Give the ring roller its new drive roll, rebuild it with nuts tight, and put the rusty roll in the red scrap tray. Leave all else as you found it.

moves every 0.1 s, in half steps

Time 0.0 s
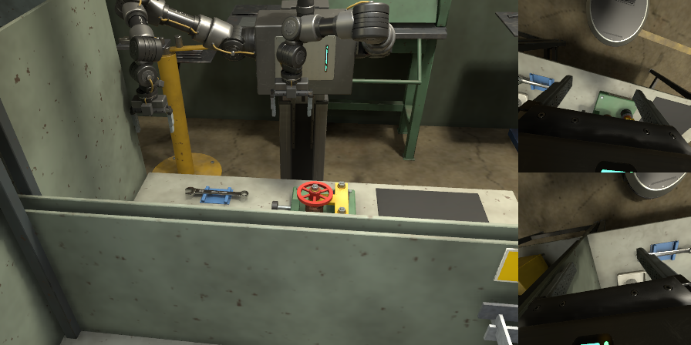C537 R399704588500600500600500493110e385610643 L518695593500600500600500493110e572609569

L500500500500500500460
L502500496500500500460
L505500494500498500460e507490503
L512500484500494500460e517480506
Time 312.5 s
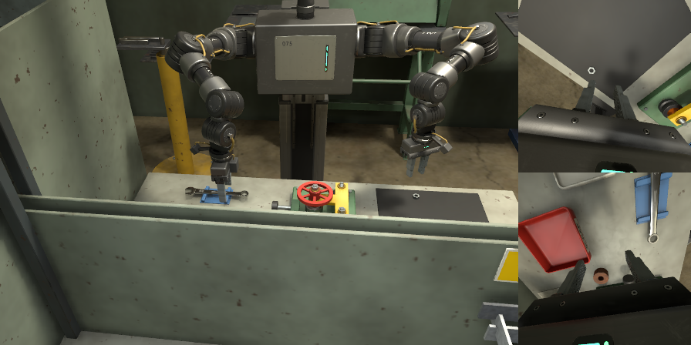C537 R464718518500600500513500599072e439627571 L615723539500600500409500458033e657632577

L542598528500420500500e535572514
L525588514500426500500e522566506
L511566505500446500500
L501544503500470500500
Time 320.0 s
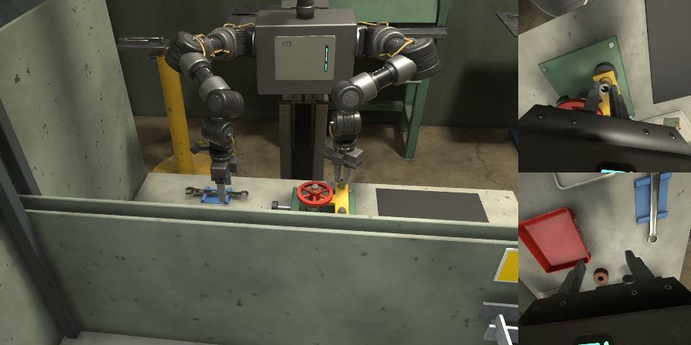C537 R464718518500600500513500599072e439627571 L555724534500600499578499437018e607632556

L499514502
L498514499
hold
L499514497
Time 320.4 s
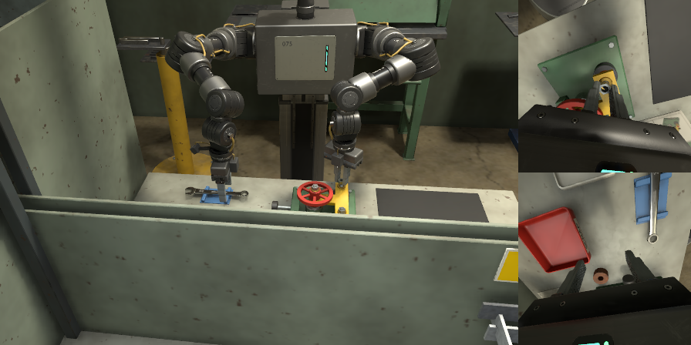C537 R464718518500600500513500599072e439627571 L555724534501600500578499437018e607632556

hold
L501514498
L503514499
L504514502
hold
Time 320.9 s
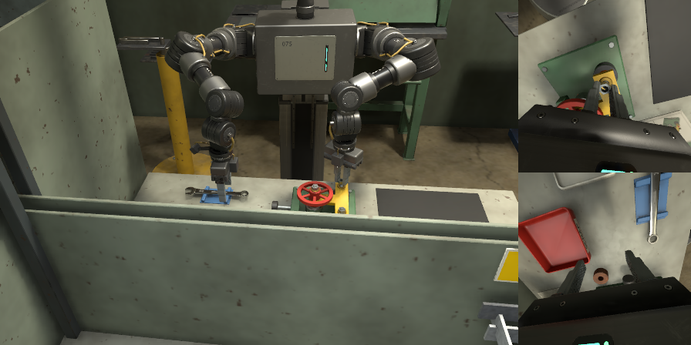C537 R464718518500600500513500599072e439627571 L555724534500600499578499437018e607632556

L502514501
hold
hold
L500514500
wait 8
L502498501
L501484498
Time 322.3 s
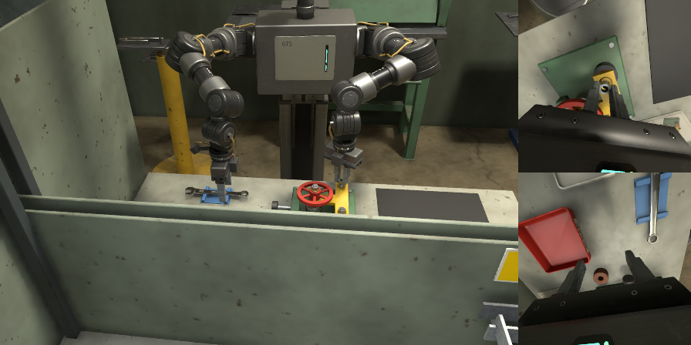C537 R464718518500600500513500599072e439627571 L555724534500600500578499437018e607632556

L492480490
L485482484
L487492490
L494496495
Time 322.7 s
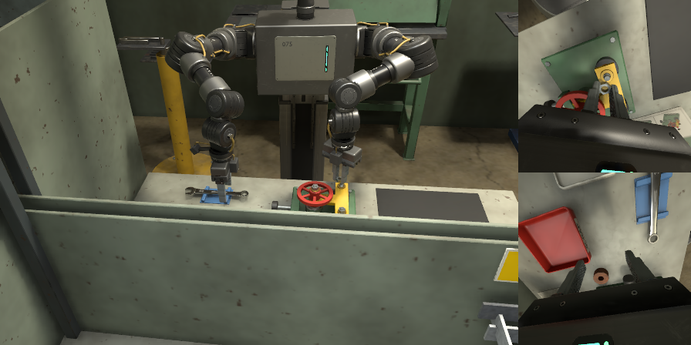C537 R464718518500600500513500599072e439627571 L553721532500600500578500437018e605631556

hold
hold
hold
L500500500
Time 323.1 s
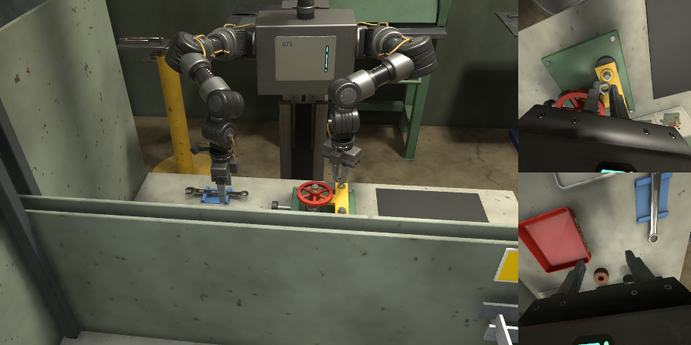C537 R464718517500600500513500599072e439627571 L553721532500600500578500437018e605631556

hold
hold
hold
L508506510
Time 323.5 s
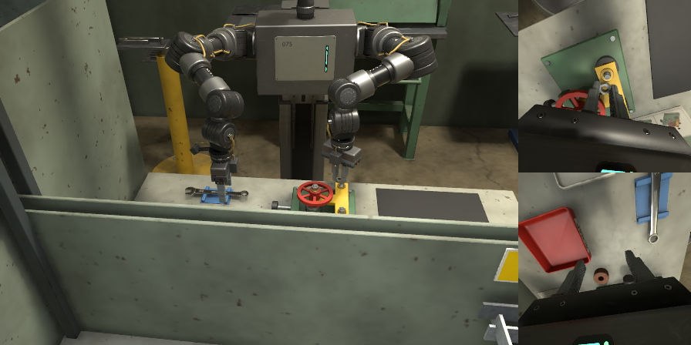C537 R464718517500600500513500599072e439627571 L553721532500600500578500437018e605631556

L516512518
L513514515e515502500
L505510509
L499508502
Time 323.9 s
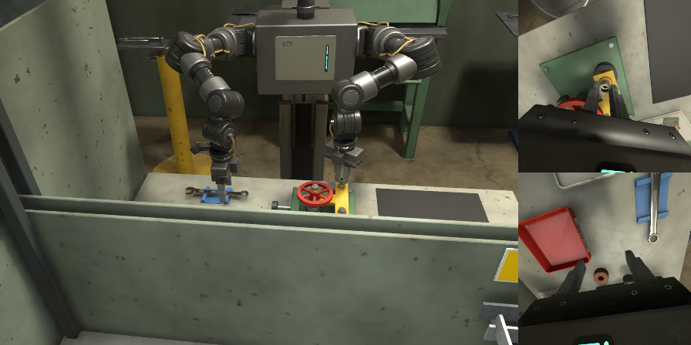C537 R464718517500600500513500599072e439627571 L555723534500600500578500437018e607631556

L499508502
L500508500
L502506501
L503510499
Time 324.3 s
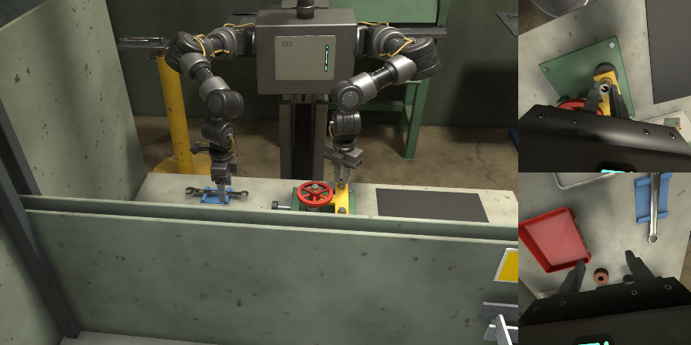C537 R464718518500600500513500599072e439627571 L555724534500600500578500437018e607632556

L503512499
L503514499
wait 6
L503512497
L503512499
hold
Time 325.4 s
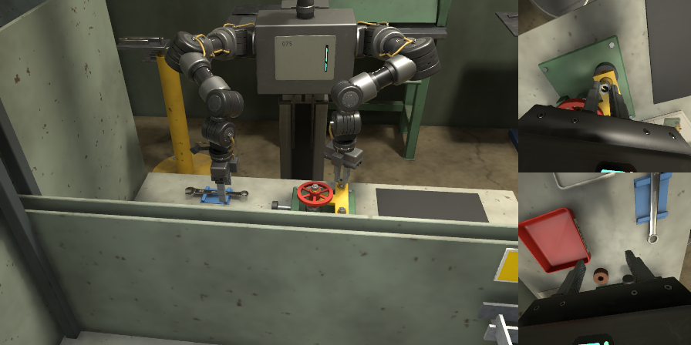C537 R464718518500600500513500599072e439627571 L555724534500600500578500437018e607632556

hold
L504512502
L501512503
hold
L499512502
L500512500
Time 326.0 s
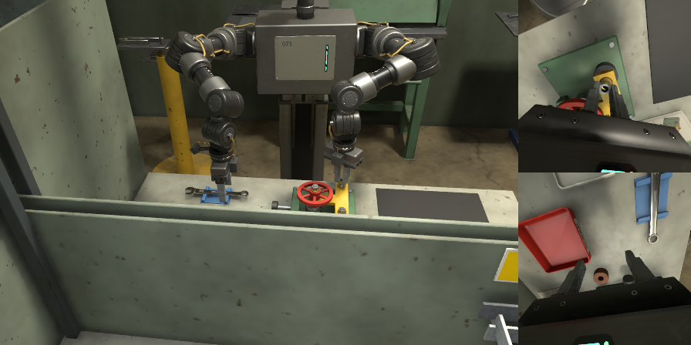C537 R464718518500600500513500599072e439627571 L555724534500600499578499437018e607632556

L501512498
L503512497
L504512500
L506512501
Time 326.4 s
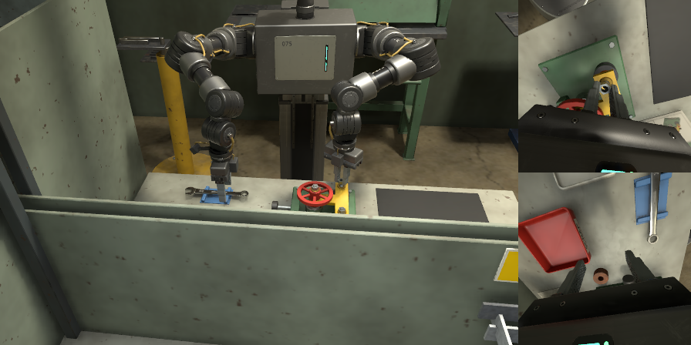C537 R464718518500600500513500599072e439627571 L555724534500600499578500437018e607632556

L505512503
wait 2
L504512502
hold
L503512499
hold
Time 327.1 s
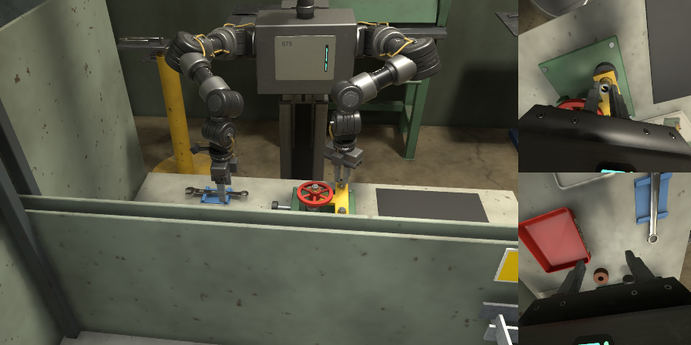C537 R464718518500600500513500599072e439627571 L555724534500600500578500437018e607632556

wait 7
L502496501
L500482500
L492478490
L485484484
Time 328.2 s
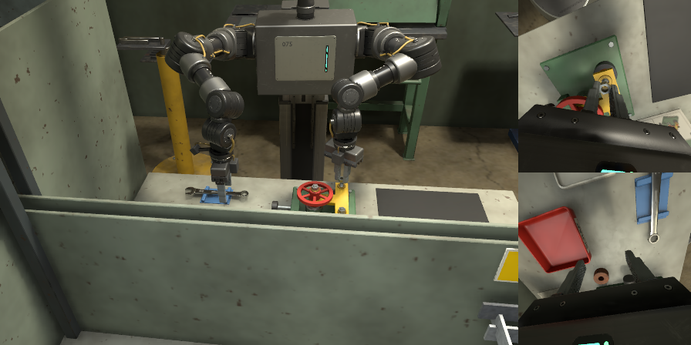C537 R464718517500600500513500599072e439627571 L555721533500600500578500437018e607631557

L488492488
hold
hold
hold
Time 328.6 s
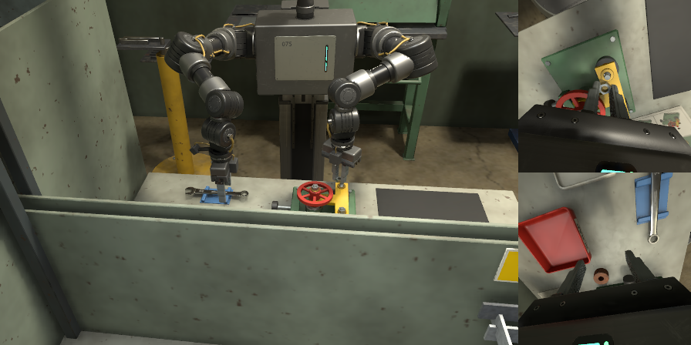C537 R464718517500600500513500599072e439627571 L553720532500600500578500437018e605630556

hold
hold
hold
L508506510
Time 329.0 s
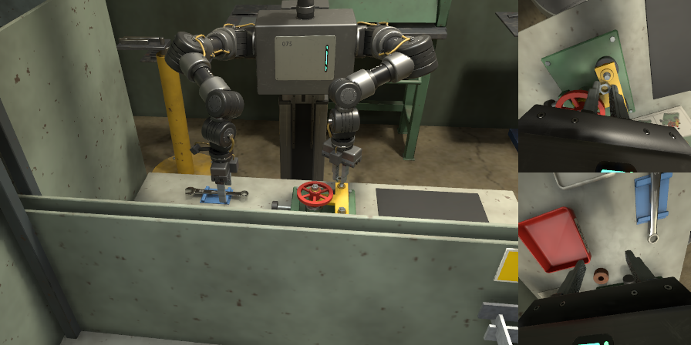C537 R464718517500600500513500599072e439627571 L553720532500600500578500437018e605630556

L516512518
L513512515
L505510504
L500508500
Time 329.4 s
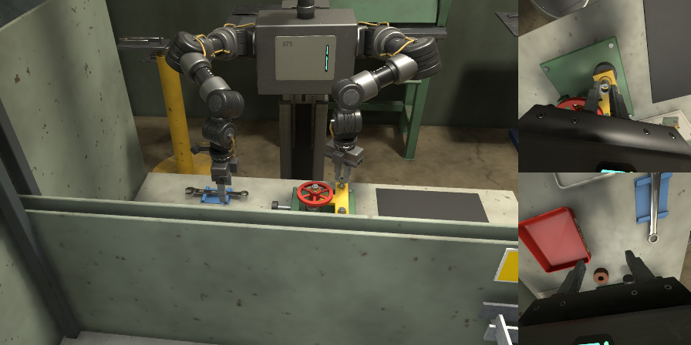C537 R464718518500600500513500599072e439627571 L555723534500600500578500437018e608632556

L498508499
L500508500
L502508501
L502508501
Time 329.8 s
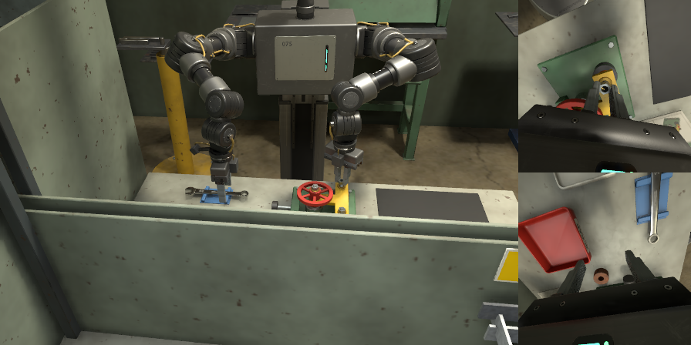C537 R464718517500600500513500599072e439627571 L555724534500600500578500437018e607633556

L502508501
hold
hold
hold
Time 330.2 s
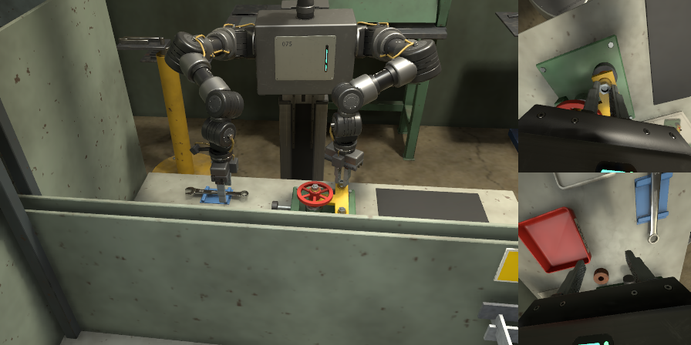C537 R464718517500600500513500599072e439627571 L555725534500600500578500437018e608633556

L499502502500548500500e497486503
L499502502500594500500
L501502503500620500500
L501502503500622500500e489476506
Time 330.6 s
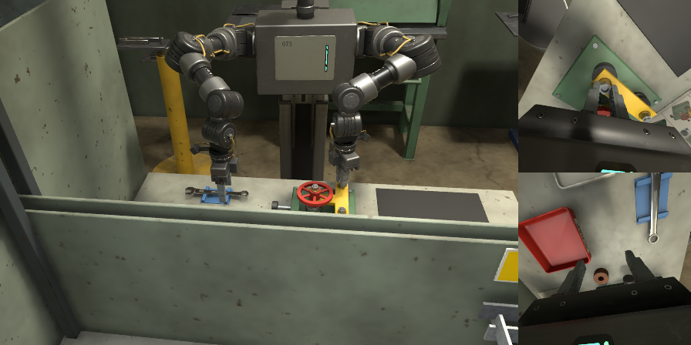C537 R464718517500600500513500599072e439627571 L555725534500600500526500403018e607630557

L501504503500620500500
L501504503500622500500
L501504503500622500500e484476506
L501504503500620500500
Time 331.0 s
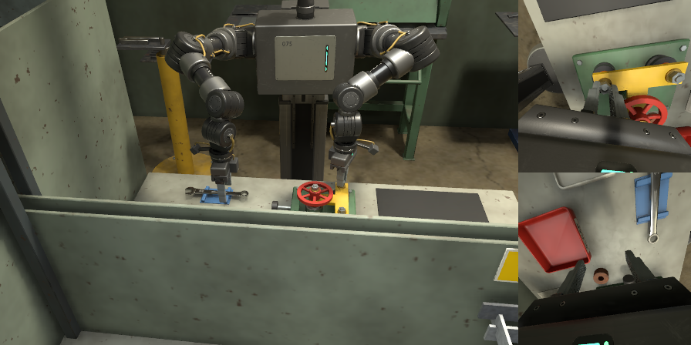C537 R464718517500600500513500599072e439627571 L555725534499600500443500418018e604625558

L501504503500620500500
L501504503498620499500e493496501
L500504500498620499500e498504499
L500504500500622500500e501506498
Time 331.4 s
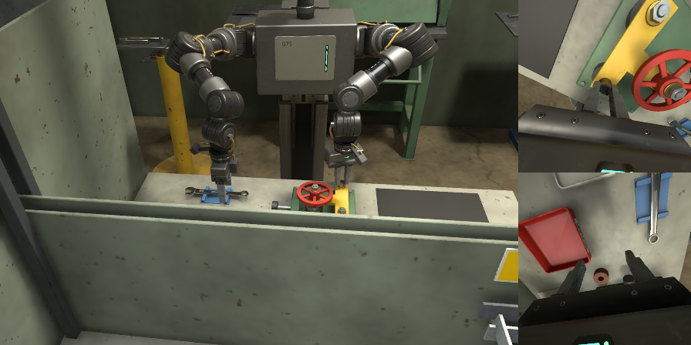C537 R464718517500600500513500599072e439627571 L555725534500600500401500488018e603623559

L500504500500620500500e496504498
L500504500500622500500e498502499
L500502500500620500500e501504498
L500502500500620500500e501504498
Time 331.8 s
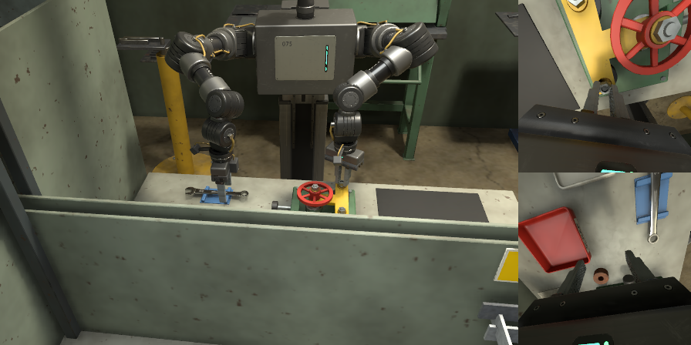C537 R464718517500600500513500599072e439627571 L555725534500600500426500567018e603623559

L500504500500620500500e498504499
L498504499500622500500e498504499
L498504499500620500500e498504499
L498504499500620500500e498502499
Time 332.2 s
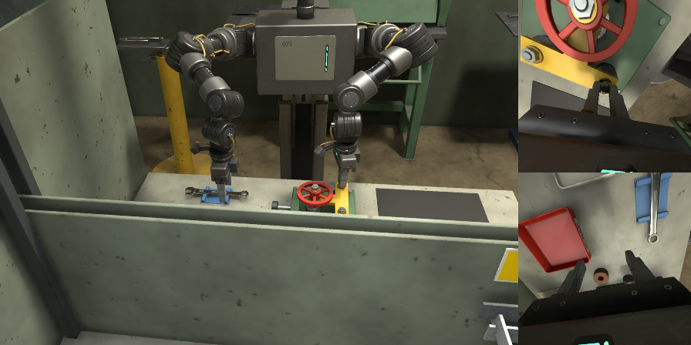C537 R464718518500600500513500599072e439627571 L556725534500600500502500600018e603623559

L498504499500620500500e498502499
L497504501500622500500e499506497
L497504501500620500500
L497504501500612500515
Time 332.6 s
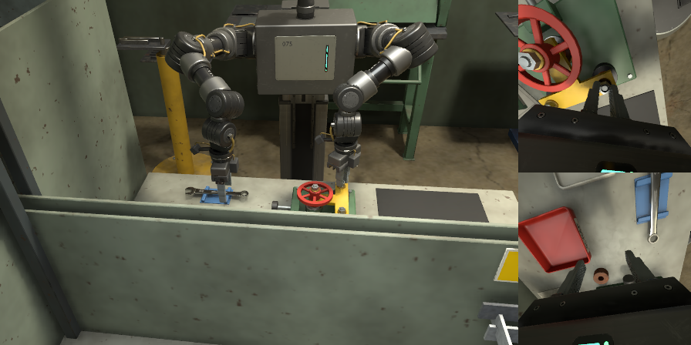C537 R464718517500600500513500599072e439627571 L555725534500600500576500565018e602622559

L497504501500574500513
hold
L499500497500504500500
L501498498500498500500
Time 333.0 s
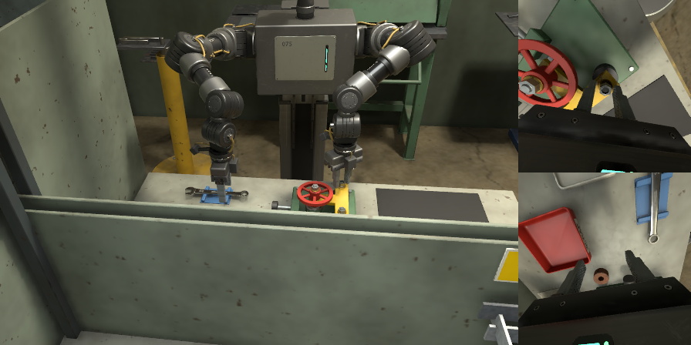C537 R464718517500600500513500599072e439627571 L555726534500600500589500546031e601621559

L502498501500482500500
L501498503500460500500
L501500503500426500500
L501502503500394500500
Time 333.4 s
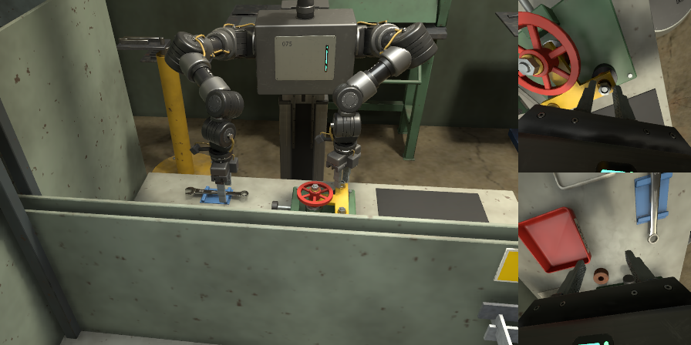C537 R464718517500600500513500599072e439627571 L555726534500600500566500575031e602623559

L502502501500378500500e514522493
L501500498500374500500
L500498500500376500500
L499498502500372500500
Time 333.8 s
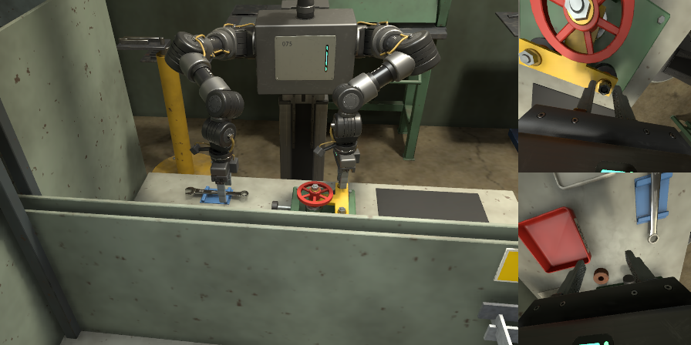C537 R464718517500600500513500599072e439627571 L555726534500600500483500598031e605628557

L499500502500374500500
L500500500500376500500
L500500500500376500500e506520496
L500500500500374500500
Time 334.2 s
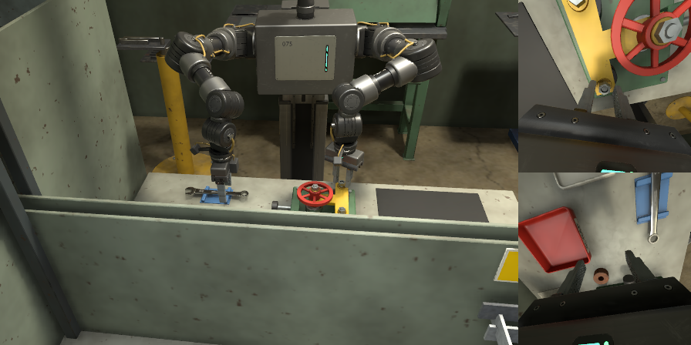C537 R464718517500600500513500599072e439627571 L555726534500600500413500549031e608633556

L499500502500372500500e503506499
L502500501500372500500e500500500
L501498498500376500500e496498500
L501500498500374500500e500500500
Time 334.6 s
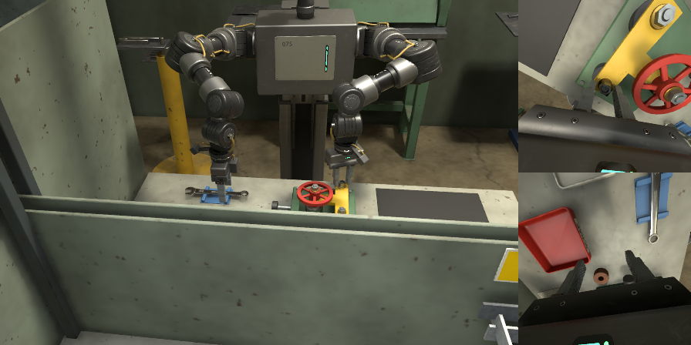C537 R464718517500600500513500599072e439627571 L555726534500600500407500462031e608634556

L498500499500374500500
L500500500500374500500e496496500
L500500500502372501500
L501498503502374501500e497494501
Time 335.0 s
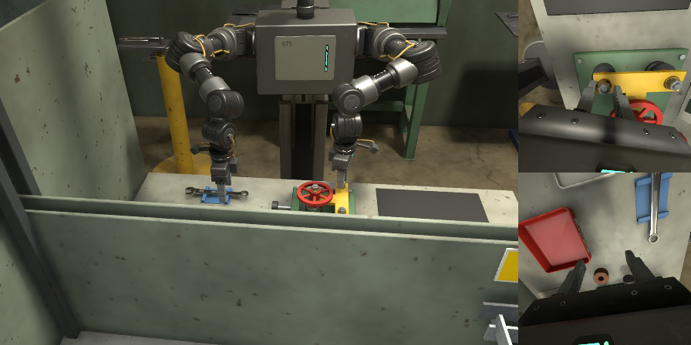C537 R464718517500600500513500599072e439627571 L555726534499600500472500404031e608634556

L499500502500374500500
L500500500500376500500e493492501
L500500500500380500500
L502500501500386500500e500500500
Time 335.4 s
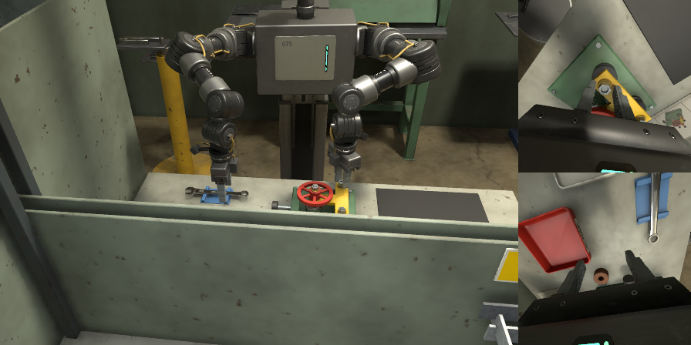C537 R464718517500600500513500599072e439627571 L555726534500600500555500416031e608634556

L502500501500406500500e500500500
L503500499500432500469e497494501
L501500498500462500500
hold
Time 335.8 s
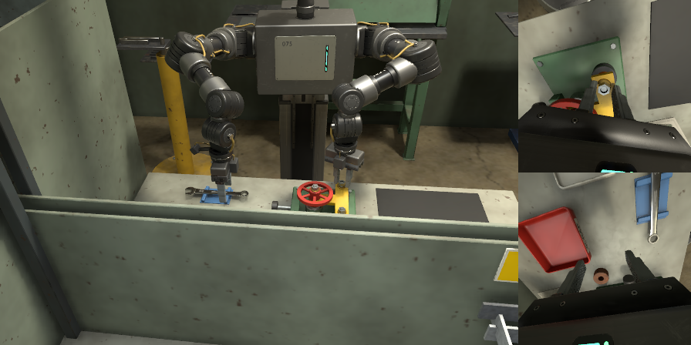C537 R464718517500600500513500599072e439627571 L555726534500600500584500446021e608634556

hold
hold
hold
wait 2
L500498500500548500500
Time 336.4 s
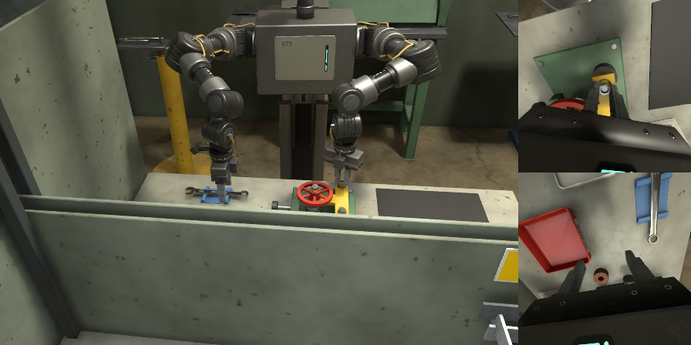C537 R464718518500600500513500599072e439627571 L555726534500600500584500446018e608634556

L500498500500598500500e491476505
L500498500500622500500
L500498500500622500500
L500498500500624500500e490472507
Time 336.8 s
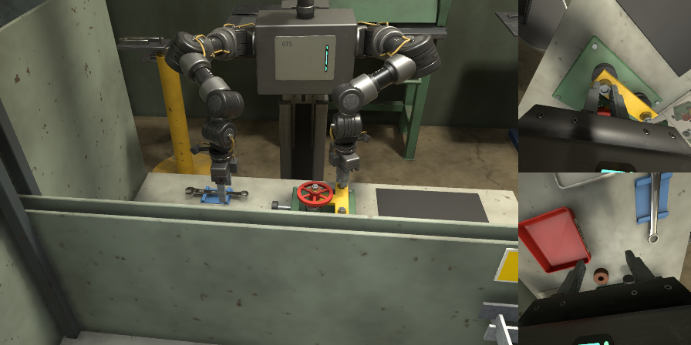C537 R464718517500600500513500599072e439627571 L555726534500600500524500403018e606630557

L500498500500622500500
L499498502500622500500
L499498502500624500500e485472508
L499496502500624500500
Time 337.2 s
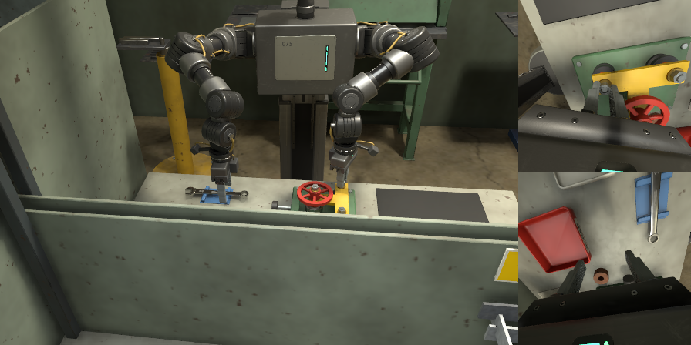C537 R464718517500600500513500599072e439627571 L555726534500600500441500420018e603624558

L499496502500622500500e497490503
L500496500500622500500
L500498500500622500500e503502499
L500498500500624500500e504502500
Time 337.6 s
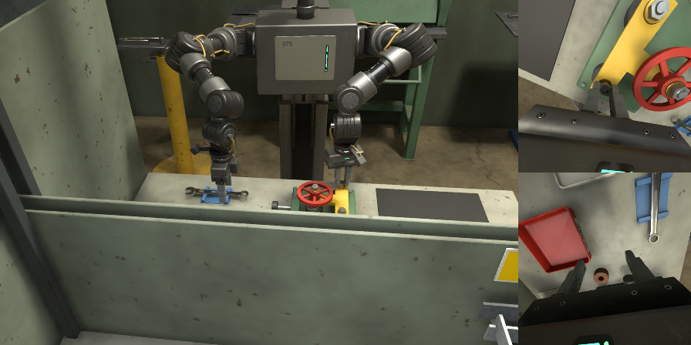C537 R464718517500600500513500599072e439627571 L555726534500600500400500493018e602623558

L500498500500624500500e504502500
L500498500500622500500e504502500
L500498500500624500500
L499498502500622500500e504500500
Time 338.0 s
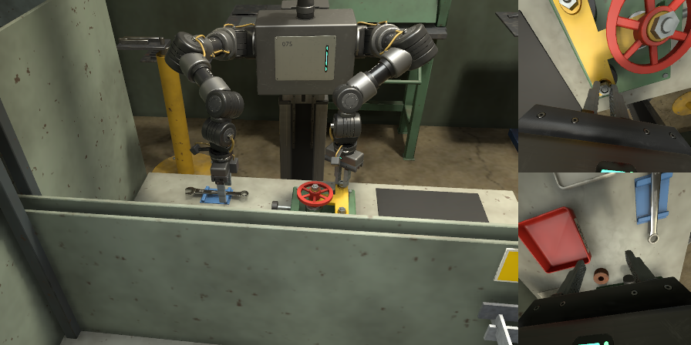C537 R464718517500600500513500599072e439627571 L555726534500600500431500572018e602623558

L501498503500622500500
L501498503500622500500e509502500
L502498501500624500500
L502498501500624500500e504502500
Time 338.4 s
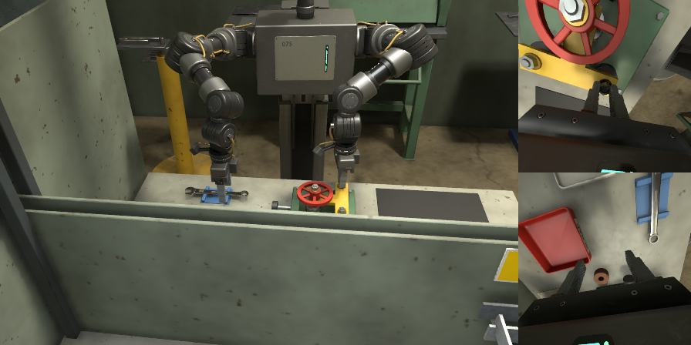C537 R464718517500600500513500599072e439627571 L555726534500600500511500599018e603623558

L502498501500622500500
L502498501500622500500
L501498503500616500514
L501496503500576500513
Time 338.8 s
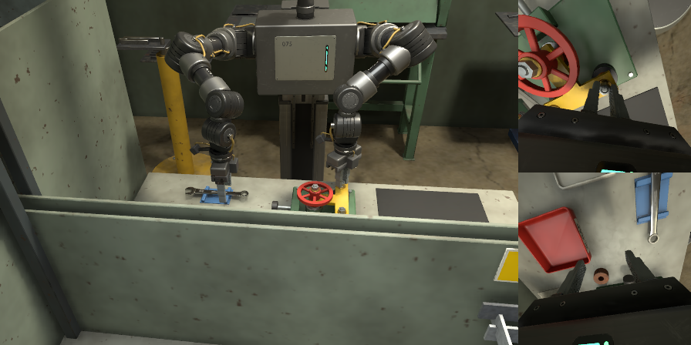C537 R464718517500600500513500599072e439627571 L555726534500600500582500558022e601621559

L500496500500532500500
L500500500
L500502500500496500500
L500502500500482500500
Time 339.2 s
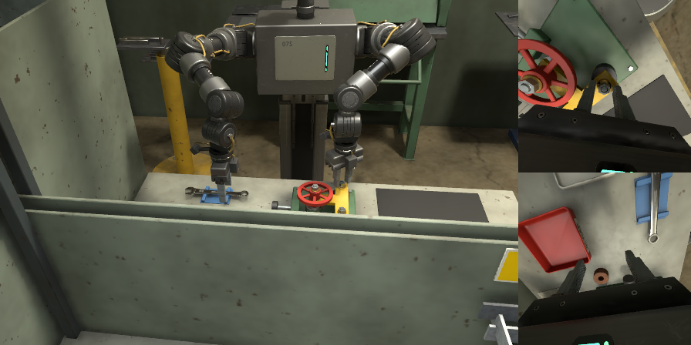C537 R464718517500600500513500599072e439627571 L555726534500600500589500546031e601620559

L500500500500460500500
L500500500500426500500
L501500503500394500500
L499500502500378500500
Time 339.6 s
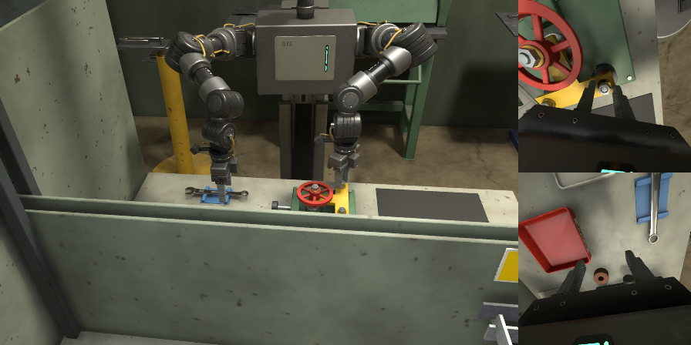C537 R464718517500600500513500599072e439627571 L555726534500600500557500582031e603623558

L500500500500374500500
L500500500500374500500
L502502501500376500500
L500500500500376500500
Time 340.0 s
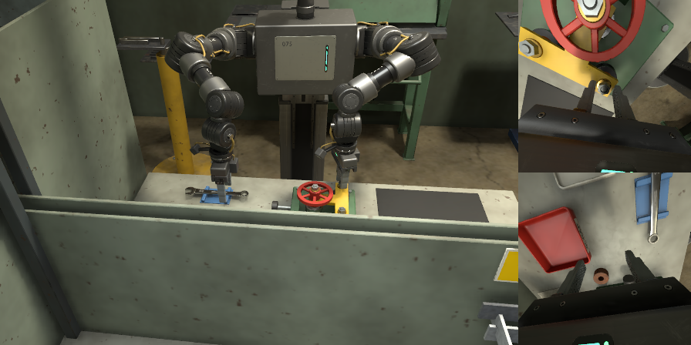C537 R464718517500600500513500599072e439627571 L555726534500600500472500596031e606629557

L500500500500374500500e509520495
L500500500500372500500
L500500500500374500500
L500500500500374500500e501510498
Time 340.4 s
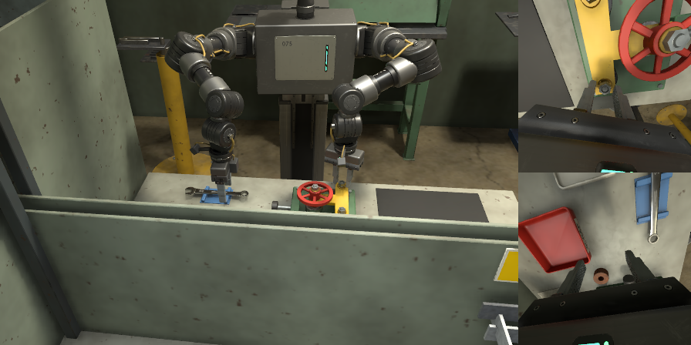C537 R464718517500600500513500599072e439627571 L555726534500600500407500537031e608634556

L500500500500376500500e500502500
L498498499500376500500e496498500
L500498500500374500500e500500500
L500498500500372500500e500500500
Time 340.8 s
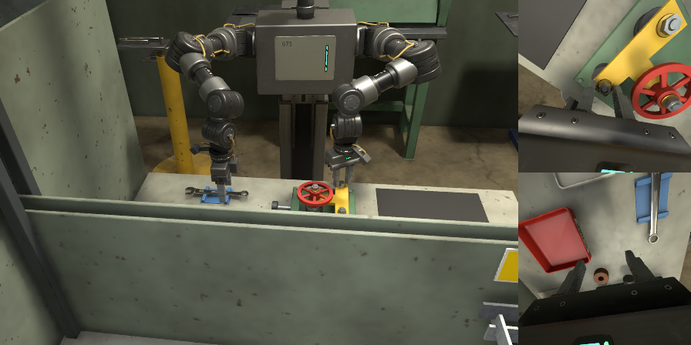C537 R464718517500600500513500599072e439627571 L555726534500600500412500452031e608634556

L501500503500374500500e502496501
L501500503500374500500
L500498500500374500500e497496501
L500500500500374500500
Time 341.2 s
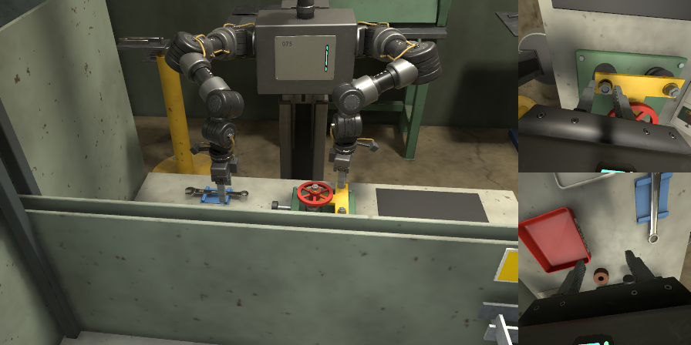C537 R464718517500600500513500599072e439627571 L556726534500600500482500402031e608634556

L500500500500374500500e497496501
L500500500502380501500e500498500
L502500501500388500500
L500500500500406500500e503506499
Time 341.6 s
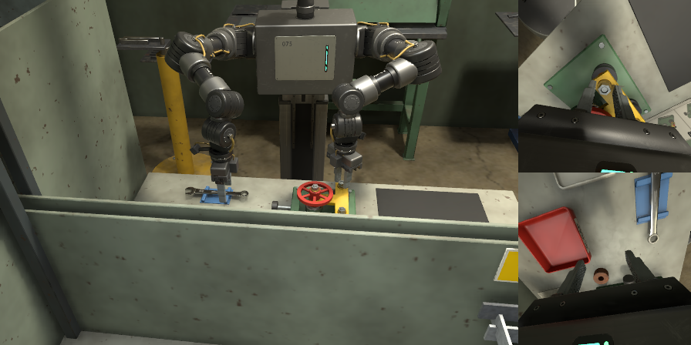C537 R464718517500600500513500599072e439627571 L555726534500600500563500422031e608635556

L500500500500432500469e499492502
L500500500500462500500
L499500502
hold
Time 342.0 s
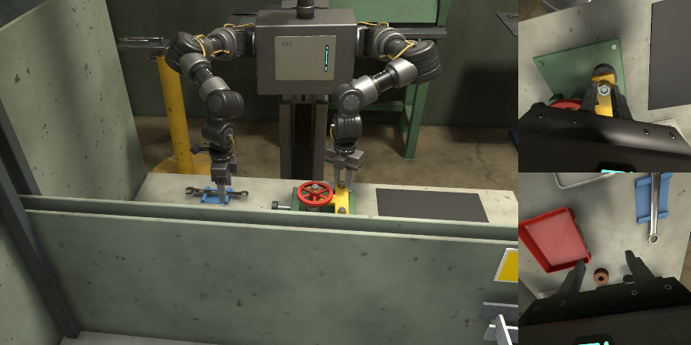C537 R464718517500600500513500599072e439627571 L555726534500600500584500446020e608634556

hold
hold
hold
hold
L500498500500548500500e497484503
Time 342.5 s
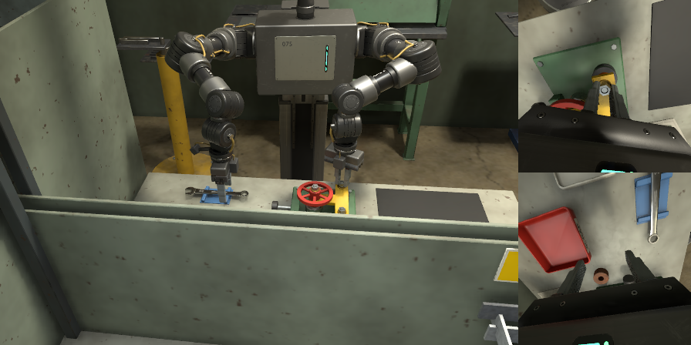C537 R464718517500600500513500599072e439627571 L555726534500600500583500444018e608634556

L500498500500598500500
L500498500500622500500
L500498500500624500500e490472507
L500498500500622500500
